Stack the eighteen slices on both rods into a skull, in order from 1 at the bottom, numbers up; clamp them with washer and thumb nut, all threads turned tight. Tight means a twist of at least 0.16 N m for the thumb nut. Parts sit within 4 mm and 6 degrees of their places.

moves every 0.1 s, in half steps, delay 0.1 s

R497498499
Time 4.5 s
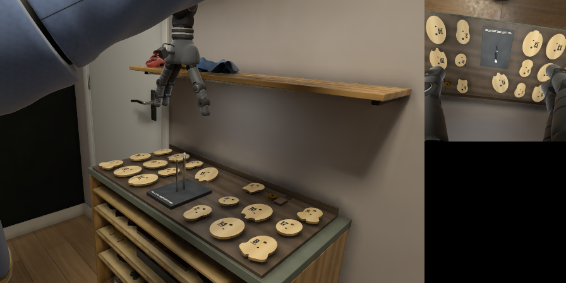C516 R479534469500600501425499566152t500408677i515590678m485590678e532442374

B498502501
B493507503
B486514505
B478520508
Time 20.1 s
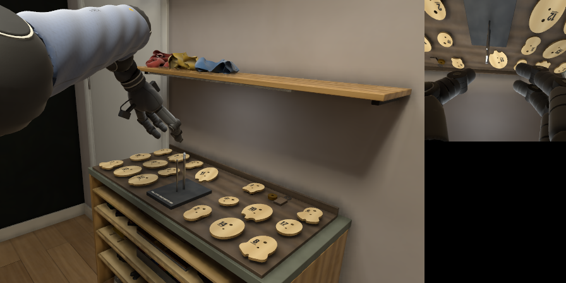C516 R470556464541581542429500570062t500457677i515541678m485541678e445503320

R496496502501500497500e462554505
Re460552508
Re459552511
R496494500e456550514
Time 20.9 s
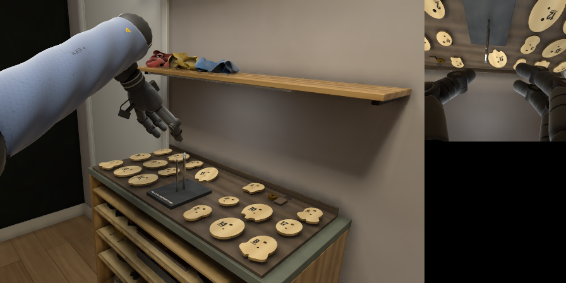C516 R470556464541581542429500570062t500457677i515541678m485541678e427526325

hold
hold
hold
Re494504501
R496494502e468526513
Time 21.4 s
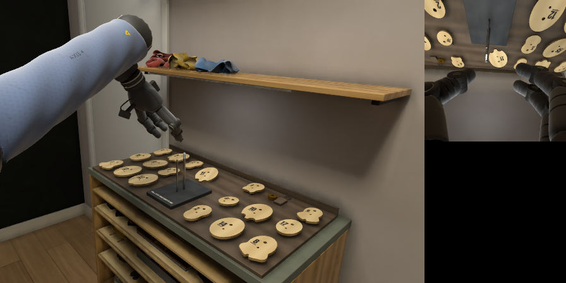C516 R471556464541581542429500570062t500457677i515541678m485541678e425528326

Re445546524
R494496501e435554531
R496494502e432552535
Re432546535
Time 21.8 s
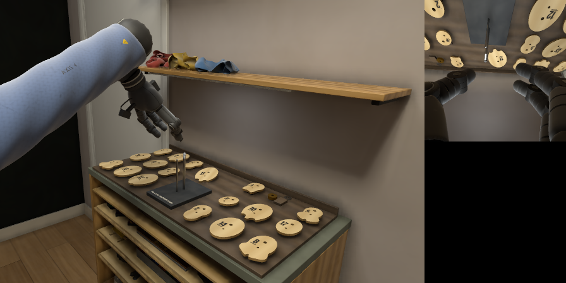C516 R470556465541581542428500570062t500457677i515541678m485541678e415536331

R497494499501502497500e433542532
R497492499e437536530
R496492502e442530528
R496492502e449524522
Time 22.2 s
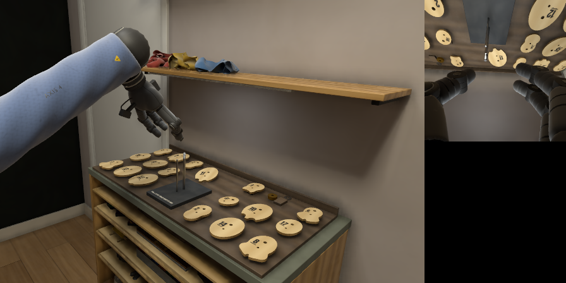C516 R471557464541581542429500570062t500457677i515541678m485541678e399546340

Re455520517
R497494499e460516510
Re467514505
R498492501e474512501
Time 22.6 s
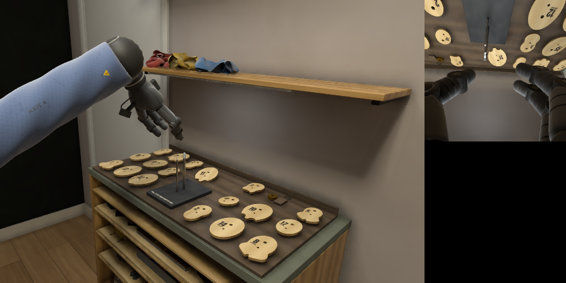C516 R470557464541581542429500570062t500457677i515541678m485541678e386552346

Re479510497
Re481510493
Re483510493
Re481510493
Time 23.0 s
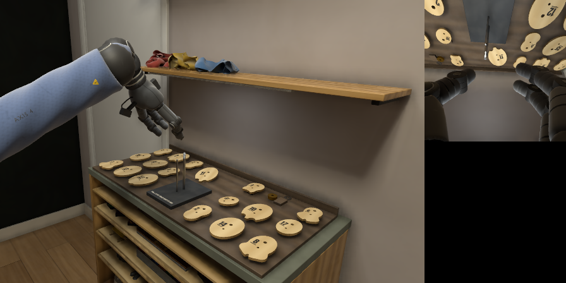C516 R470557465541581542429500570062t500457677i515541678m485541678e377554349

R497494499e484510494
Re486508493
Re490506494
Re498504490
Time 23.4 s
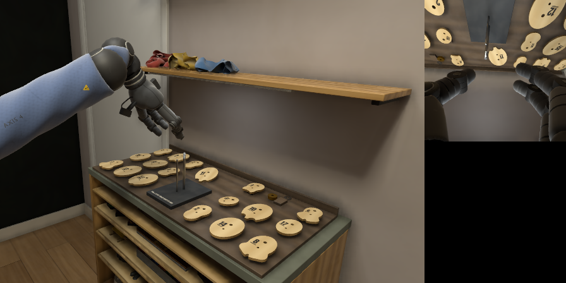C516 R470557465541581542429500570062t500457677i515541678m485541678e372556351

Re491504495
Re488504499
Re487504502
Re487504502
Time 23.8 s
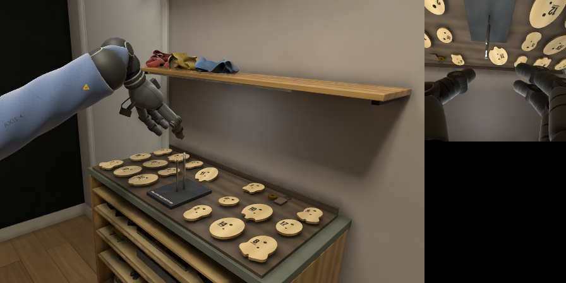C516 R470556464541581542429500570062t500457677i515541678m485541678e373556349

Re487504502
Re486504502
hold
Re493502503
Re485504505
Re486504502
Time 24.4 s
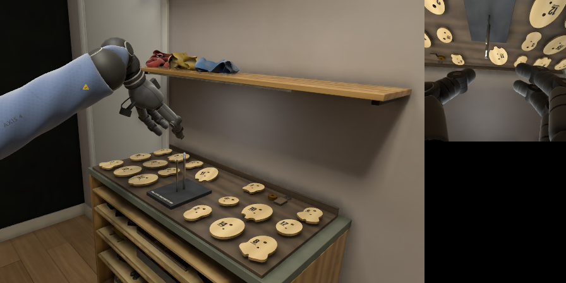C516 R471556464541581542429500570062t500457677i515541678m485541678e372556350

R499494498e488506499
Re485506501
hold
hold
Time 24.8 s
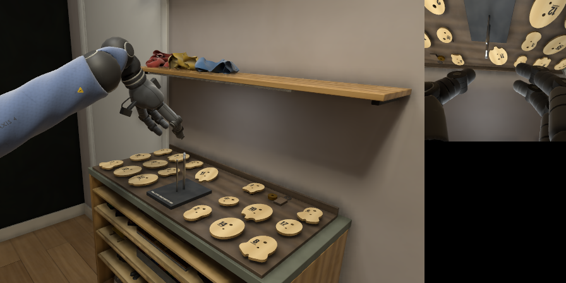C516 R470556464541581542429500570062t500457677i515541678m485541678e368557351

hold
R504502505495500504500
R510508511487500510500
R511508515483500515500
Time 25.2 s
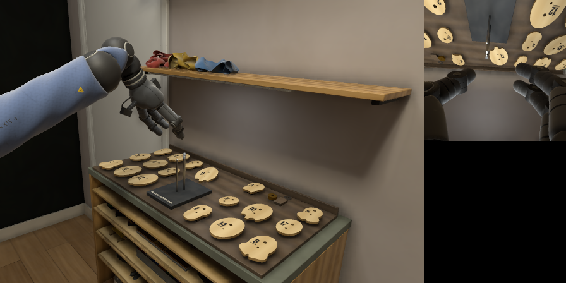C516 R471557465540582541429500570062t500457677i515541678m485541678e369556352

R513510514478500519500
R513510514477502522500
R513508514475502523500
R514508511474500524500
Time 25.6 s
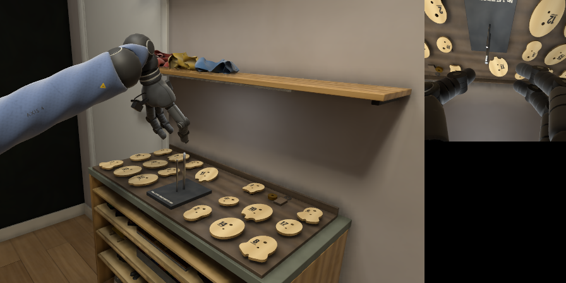C516 R474560468528592529429500570062t500457677i515541678m485541678e370550371

R512506512474500524500
R510506511475500521500
R510504511476500520500
R508502507482500518500
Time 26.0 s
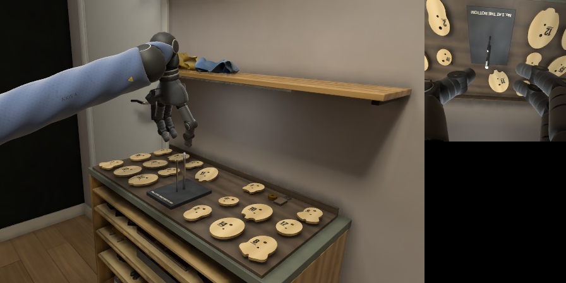C516 R476563470511599511429500570062t500457677i515541678m485541678e377540386

R504500505485500514500
R501498502
hold
hold
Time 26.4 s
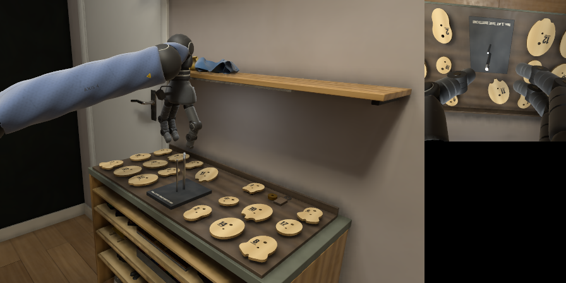C516 R478564471501600500428500570062t500457677i515541678m485541678e383532392

hold
hold
hold
R498498501
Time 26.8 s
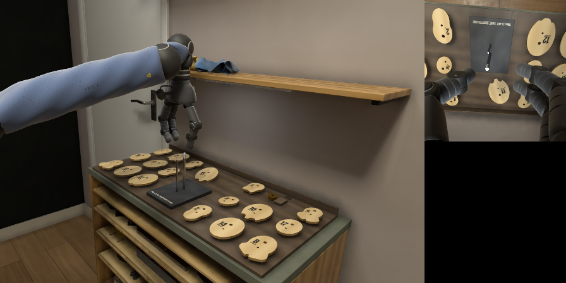C516 R478564471501600500429500570062t500457677i515541678m485541678e383532392

R500498500
hold
hold
hold
R480496509500502500500
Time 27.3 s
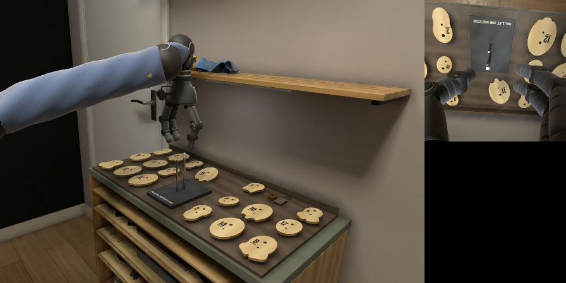C516 R478564471501600500429500570062t500457677i515541678m485541678e384532392

R462496523500504500500
R438498538500504500500
R424500550500504500500
R416518556500504500500
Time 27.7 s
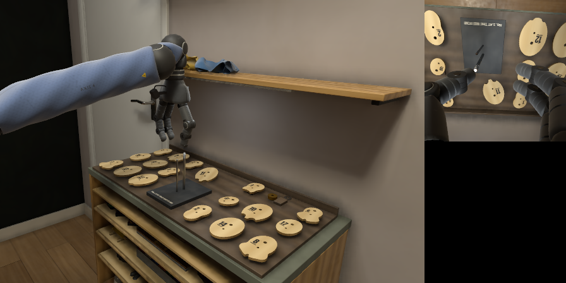C516 R471564476501600500430500572062t500457677i515541678m485541678e380533393

R420540551500506500500
R438570538501506502500
R459590526501506502500
R474596515501506502500
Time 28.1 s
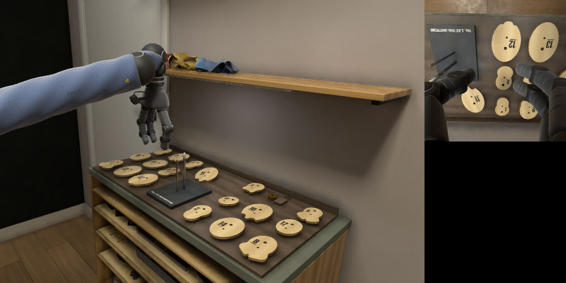C516 R456573486501600500433501574062t500457677i515541678m485541678e374536393

R480588509501506502500
R487570506503506501500
R491554504
R494536501502504499500
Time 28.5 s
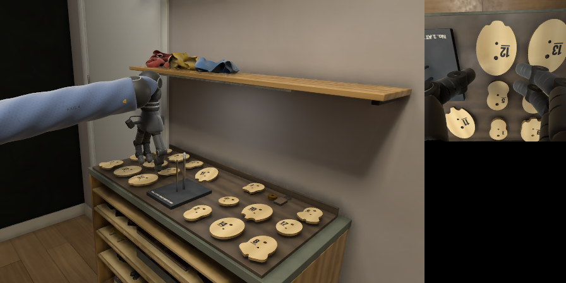C516 R451592489500600499436501577062t500457677i515541678m485541678e374539389

R496522500
R497508499
hold
hold
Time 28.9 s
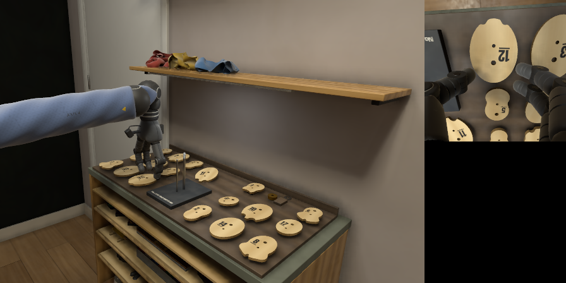C516 R451598490500600499438500578062t500457677i515541678m485541678e375540387

hold
hold
hold
B504499500
B512497500
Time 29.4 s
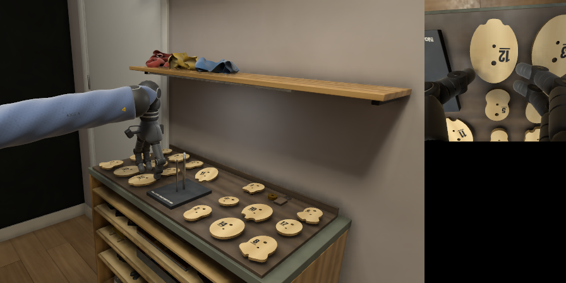C516 R451599490500600500438500578062t500457677i515541678m485541678e375540387

B520495500
B527493500
B534491500
B539490500
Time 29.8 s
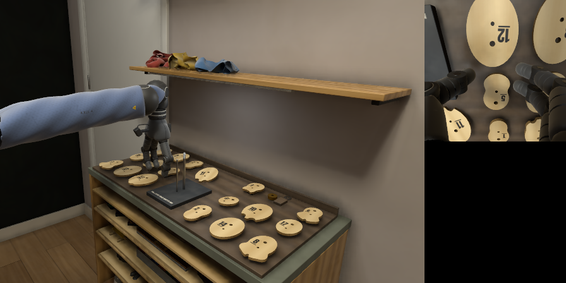C516 R458599497500600500438500578062t500457677i515541678m485541678e381539393

B543489500
B545489500
B545489500
B543489500
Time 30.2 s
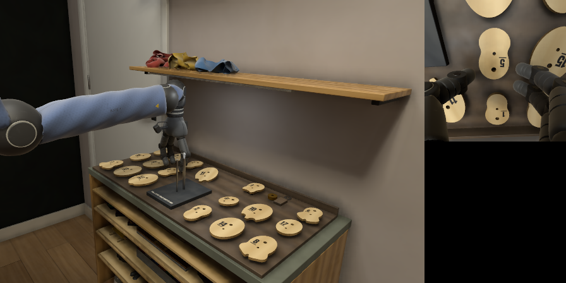C516 R471599510500600500438500578062t500457677i515541678m485541678e394540406

B540490500
B535491500
B528492500
B521494501
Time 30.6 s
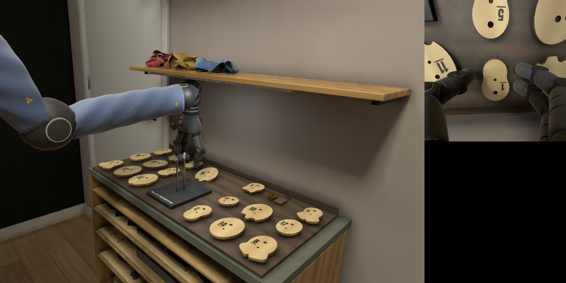C516 R483599522500600500438500578062t500457677i515541678m485541678e405540418

R496494497 B513497501
hold
hold
hold
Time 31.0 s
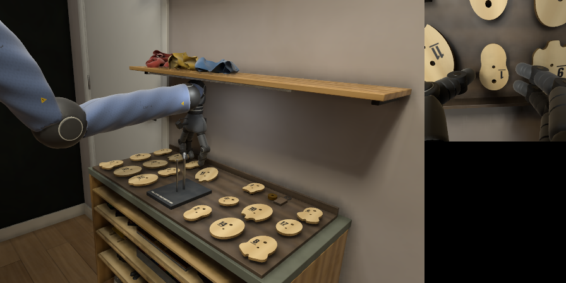C516 R486599526500600500438500578062t500457677i515541678m485541678e410540423

hold
hold
R504502500
R507500501
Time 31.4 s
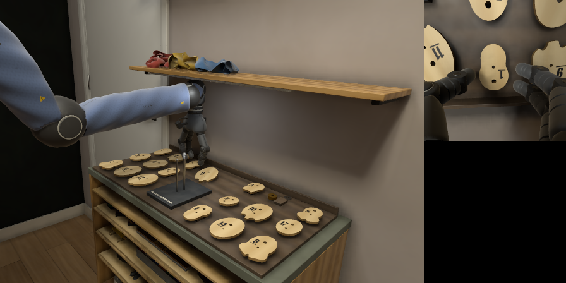C516 R486599526500600500438500578062t500457677i515541678m485541678e410540423

R504498500
R502498499
hold
hold
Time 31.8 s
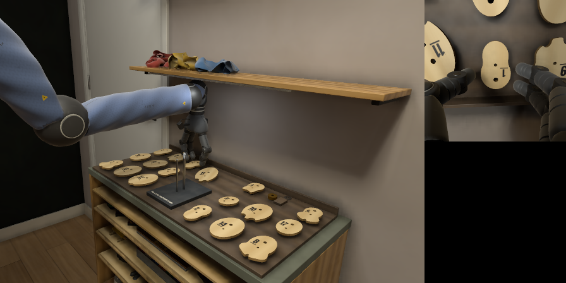C516 R487599526500600500438500578062t500457677i515541678m485541678e411539423

hold
R499500498
R499504498502502499500
R497508499
R497508499
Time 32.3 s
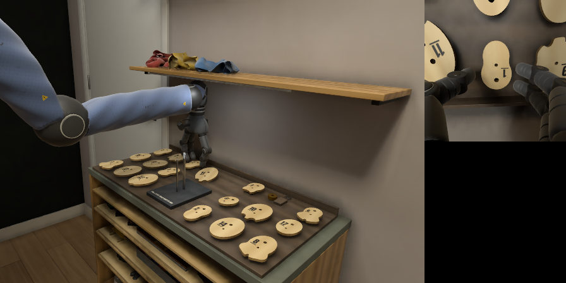C516 R488600526500600500438500579062t500457677i515541678m485541678e411539423

R497508499
R497508499
R497508499
R497508499
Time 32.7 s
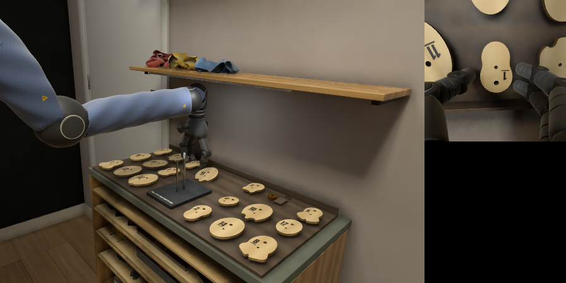C516 R487603526500600500438500579062t500457677i515541678m485541678e412539422

R497496499
hold
hold
R497496499
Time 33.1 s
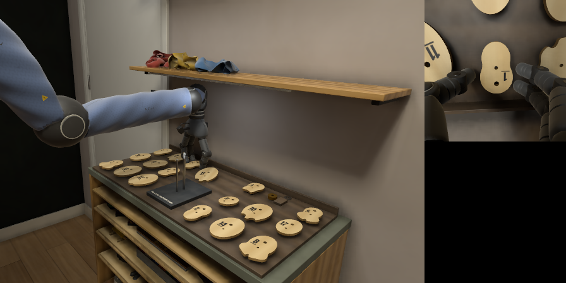C516 R488603526500600500438500579062t500457677i515541678m485541678e412539422

hold
hold
R497494499
hold
hold
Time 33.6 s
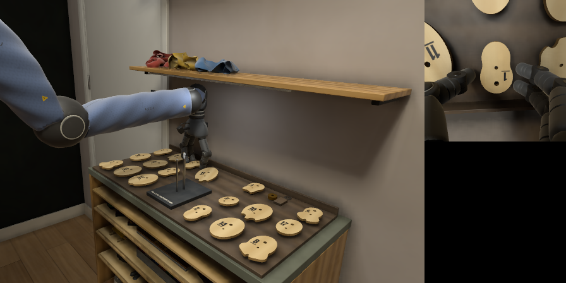C516 R488603526500600500438500579062t500457677i515541678m485541678e412540422

hold
R496496500t500505500i500495500m500495500
R495496498
Rt500505500
Rt500505500i500495500m500495500
Rt500505500i500495500m500495500
